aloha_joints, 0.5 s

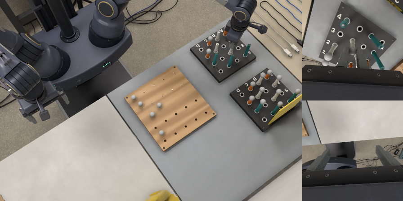R joints -11 4 4 94 -20 87 16, 384 -225 1060, 0 0 -100, 0 -100 0, 110. L joints 32 30 1 70 -19 70 0, 469 515 895, 0 0 -100, 43 -90 0, 18. Torso joints 431. Base. Camera 939 -141 2063, -36 19 -92, 56 83 -5
[0.558, 0.528, 0.022, 1.223, -0.332, 1.222, -0.007, 0.16, -0.184, 0.073, 0.066, 1.645, -0.343, 1.518, 0.285, 1.00, 0.431, 0.000, 0.000, 0.000]

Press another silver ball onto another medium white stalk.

[0.561, 0.528, 0.023, 1.229, -0.330, 1.217, -0.009, 0.29, -0.184, 0.073, 0.067, 1.645, -0.343, 1.519, 0.285, 1.00, 0.431, 0.000, 0.000, 0.000]
